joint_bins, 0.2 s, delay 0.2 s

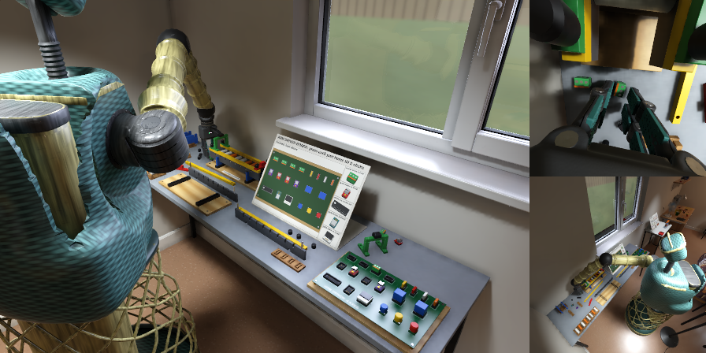R joints 113 -16 -3 71 14 -42 140, 889 -52 765, 0 0 -100, -68 73 0, 26. Torso joints 624. Base. Camera -705 -638 1515, 87 16 -47, 18 -98 -1

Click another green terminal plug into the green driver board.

128 128 128 128 128 128 128 0 128 128 128 128
